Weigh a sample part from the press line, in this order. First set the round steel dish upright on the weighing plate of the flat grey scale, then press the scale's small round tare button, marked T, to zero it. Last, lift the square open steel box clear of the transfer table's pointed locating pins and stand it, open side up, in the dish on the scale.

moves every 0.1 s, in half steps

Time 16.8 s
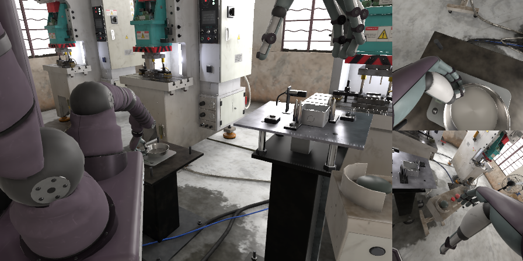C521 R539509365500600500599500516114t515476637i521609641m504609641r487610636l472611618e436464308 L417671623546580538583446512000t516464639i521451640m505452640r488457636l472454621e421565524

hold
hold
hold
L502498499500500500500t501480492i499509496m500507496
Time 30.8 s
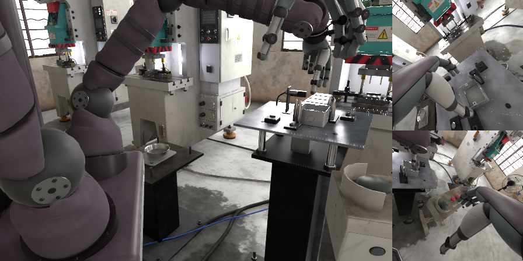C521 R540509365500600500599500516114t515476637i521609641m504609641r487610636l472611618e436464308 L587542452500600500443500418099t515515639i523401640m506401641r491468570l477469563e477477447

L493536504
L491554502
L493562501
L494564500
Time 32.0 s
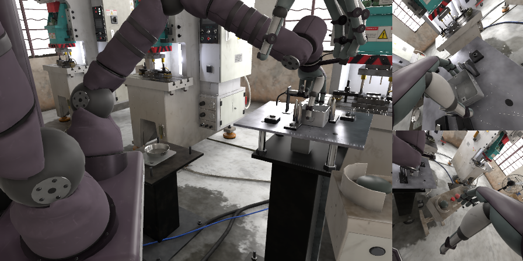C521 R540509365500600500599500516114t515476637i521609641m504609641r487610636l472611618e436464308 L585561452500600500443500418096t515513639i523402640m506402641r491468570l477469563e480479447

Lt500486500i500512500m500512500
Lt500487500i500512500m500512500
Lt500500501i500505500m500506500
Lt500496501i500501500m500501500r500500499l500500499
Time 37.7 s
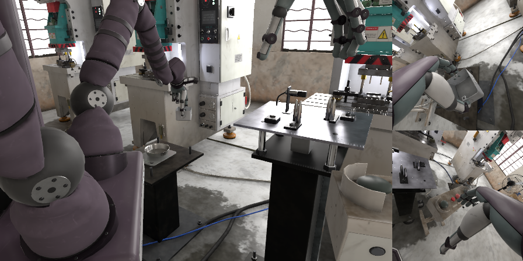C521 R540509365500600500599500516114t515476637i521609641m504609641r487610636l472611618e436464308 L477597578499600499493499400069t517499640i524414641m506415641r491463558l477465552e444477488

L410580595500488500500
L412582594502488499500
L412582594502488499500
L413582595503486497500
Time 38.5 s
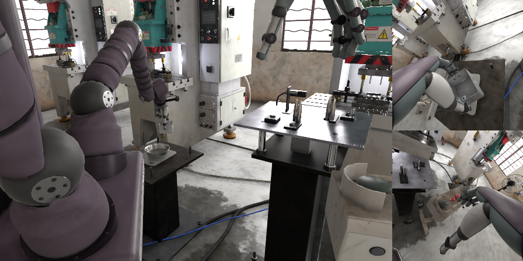C521 R539509365500600500599500516114t515476637i521609641m504609641r487610636l472611618e436464308 L450625607499600499506499400069t516499640i524414641m506414641r491463558l477465552e435503514

L435586577
L439586573504492499500
L442590568503492500500
L447592564
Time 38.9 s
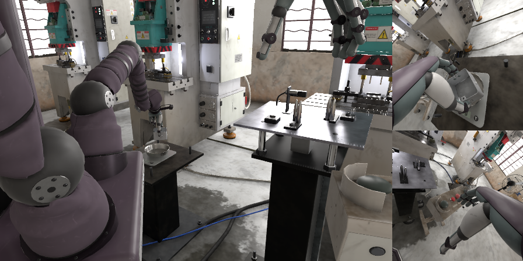C521 R539509365500600500599500516114t515476637i521609641m504609641r487610636l472611618e436464308 L440639618499600499511499401069t515499640i524415641m506414641r491463558l477465552e432521522

L452594557503496500500
L459590551
L470578539504498499500
L482560528e494592505
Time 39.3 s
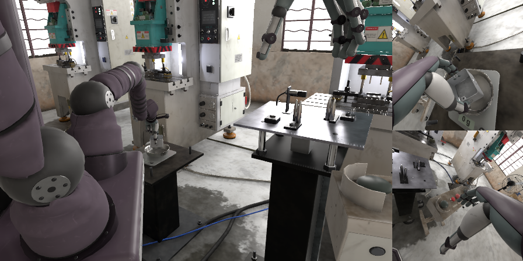C521 R539509365500600500599500516114t515476637i521609641m504609641r487610636l472611618e436464308 L433654626499600499512499401069t515499640i524415641m506414641r491463558l477465552e432540525

L493536516e494560502
Re500498500 L497516508e496534501
Le497516500
hold
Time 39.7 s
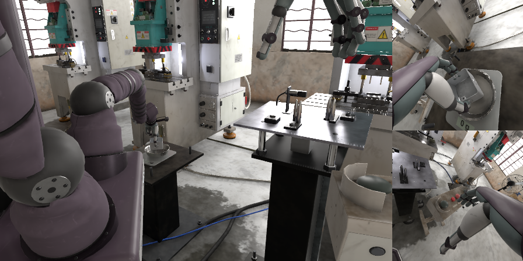C521 R539509365500600500599500516114t515476637i521609641m504609641r487610636l472611618e436464308 L433657627500600500512500401069t515499640i524415641m506414641r491463558l477465552e432547525

hold
hold
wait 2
L500494497
L502494496
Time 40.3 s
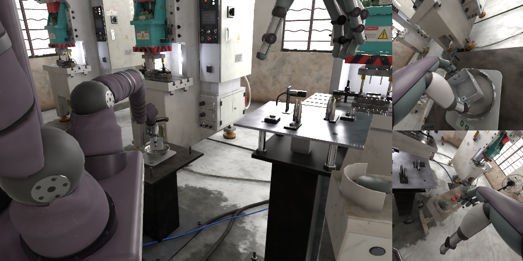C521 R539509365500600500599500516114t515476637i521609641m504609641r487610636l472611618e436464308 L433657627500600500512500401069t515499640i524415641m506414641r491463558l477465552e431548525

hold
L500494497
hold
hold
L499498498
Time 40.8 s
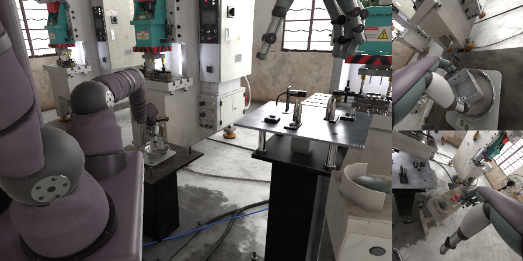C521 R539509365500600500599500516114t515476637i521609641m504609641r487610636l472611618e436464308 L433657627500600500512500401069t515499640i524415641m506414641r491463558l477465552e431547525

L499504498
L499508498
L499510498
L499510498
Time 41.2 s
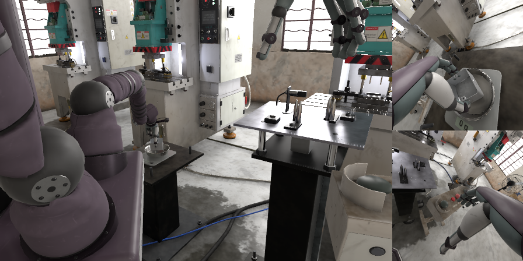C521 R539509365500600500599500516114t515476637i521609641m504609641r487610636l472611618e436464308 L433659627500600500512500401069t515499640i524415641m506414641r491463558l477465552e431548525

L499510498500500500500
L499512498
L500512497
L500512497
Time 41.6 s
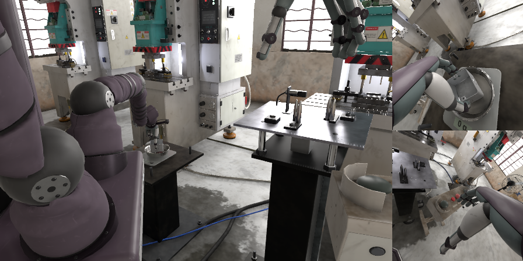C521 R539509365500600500599500516114t515476637i521609641m504609641r487610636l472611618e436464308 L433661627500600500512500401069t515499640i524415641m506414641r491463558l477465552e432551525

L499510498
L499510498
L499510498
L500510497
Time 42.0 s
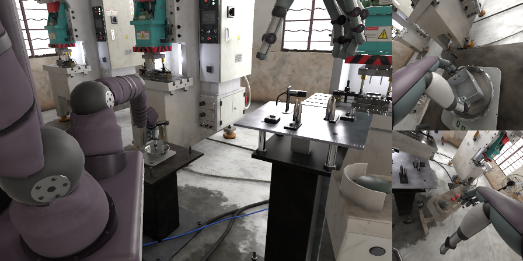C521 R539509365500600500599500516114t515476637i521609641m504609641r487610636l472611618e436464308 L433663627500600500512500401069t515499640i524415641m506414641r491463558l477465552e432553525

L499510498
L499510498
L499512498
L499512498
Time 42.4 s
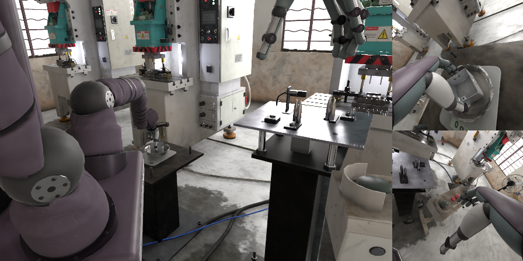C521 R539509365500600500599500516114t515476637i521609641m504609641r487610636l472611618e436464308 L433665627500600500512500401069t515499640i524415641m506414641r491463558l477465552e432556525

L499510498
L499496498
hold
hold
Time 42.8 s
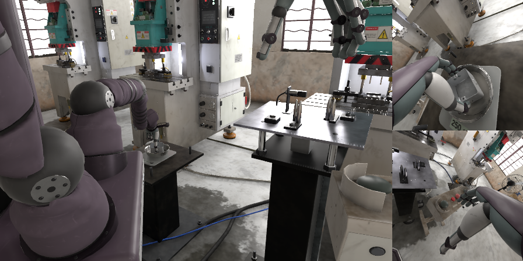C521 R539509365500600500599500516114t515476637i521609641m504609641r487610636l472611618e436463308 L433666627500600500512500401069t515499640i524415640m506415641r491463558l477465552e432557524

hold
hold
hold
Lt500483499i499509499m501508498
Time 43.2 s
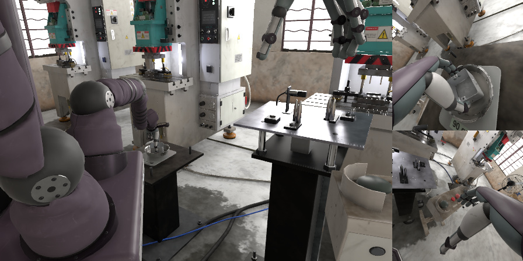C521 R539509365500600500599500516114t515476637i521609641m504609641r487610636l472611618e436464308 L433666627500600500512500401069t515499640i524415640m506415641r491463558l477465552e432557524

Lt500492500i499504500m500504499
L500498497t500501500i500499500m500499500
Lt500502500i500497500m499497500
Lt500504500i500495500m500496500
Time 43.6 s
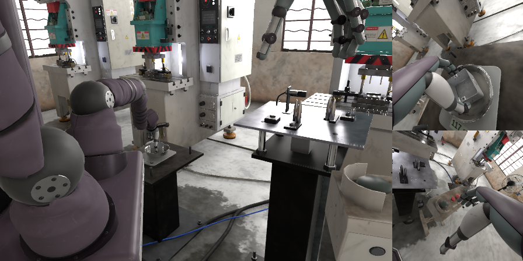C521 R539509365500600500599500516114t515476637i521609641m504609641r487610636l472611618e436464308 L433666627500600500512500401075t515502640i523412640m506412641r491463558l477465552e432557524

Lt500511500i500489500m500490500r500502504l500502503
Lt500511500i500492500m500492500r500504507l501503506
Lt500507500i500496500m500495500r500504508l501503507
L499496498r500501507l500501506
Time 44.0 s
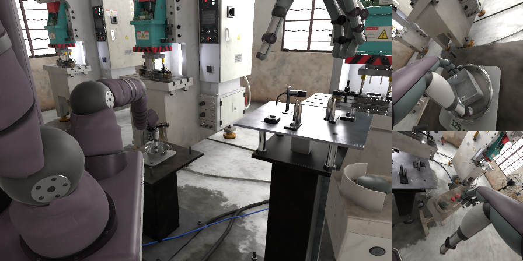C521 R539509365500600500599500516114t515476637i521609641m504609641r487610636l472611618e436464308 L433666627500600500512500401093t515512640i523404641m506404641r491468565l478468559e432557524

L499482498r500501505l500500504
L500464497
L499434496l500500502
L496410495r500500501
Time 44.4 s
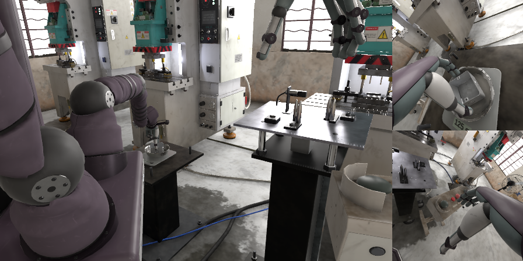C521 R539509365500600500599500516114t515476637i521609641m504609641r487610636l472611618e436464308 L433660627500600500512500401092t515512640i523404641m506404641r491468569l478468562e432552525

L480392489
L461386479
L444392469
L440406464
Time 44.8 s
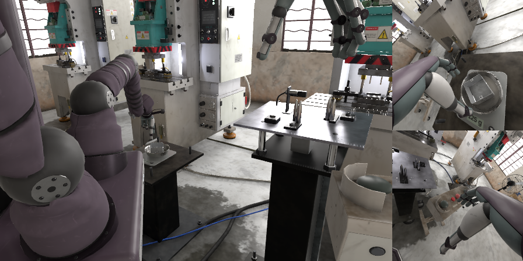C521 R539509365500600500599500516114t515476637i521609641m504609641r487610636l472611618e436463308 L427643625500600500513500401092t515512640i523404641m506404641r491468570l478468563e426533525

L446426467
L458444473
L473464481
hold
